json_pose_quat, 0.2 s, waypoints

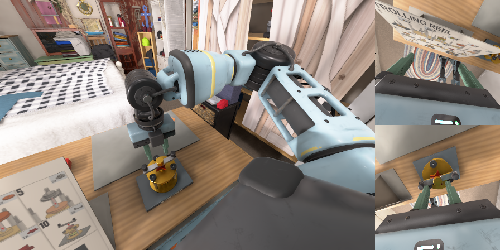R 439 -133 181, 2 0 -100, -18 -98 -1, 40. L 436 283 338, 0 0 -100, 0 -100 0, 110. Base. Head -38 39. Camera 184 -53 496, 61 -48 -63, -62 -79 0
{"right": {"position": [0.439, -0.133, 0.181], "rotation": [0.002, -0.996, 0.090, -0.008], "gripper": 0.040}, "left": {"position": [0.436, 0.283, 0.338], "rotation": [0.001, 1.000, 0.001, 0.001], "gripper": 0.110}, "base": [0.000, 0.000, 0.000], "head": [-0.663, 0.681]}

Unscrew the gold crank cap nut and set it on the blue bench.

{"right": {"position": [0.438, -0.134, 0.177], "rotation": [0.003, -0.967, 0.253, -0.004]}, "left": {"position": [0.437, 0.283, 0.338], "rotation": [0.000, 1.000, 0.001, 0.000]}, "base": [-0.001, 0.000, 0.000], "head": [-0.653, 0.681]}
